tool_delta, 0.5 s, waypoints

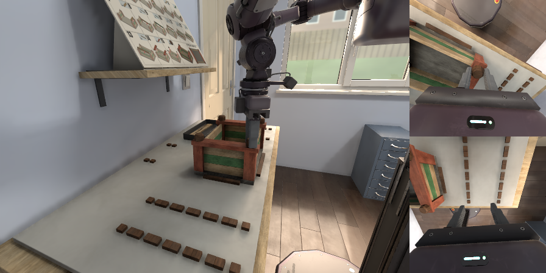R 236 126 854, 0 100 0, 29 0 96, 60. L 117 184 466, 0 100 0, 1 0 -100, 28. Camera 323, -1 34 94, 100 3 0

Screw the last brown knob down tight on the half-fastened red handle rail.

R500500500500500500500 L501500500500500493510
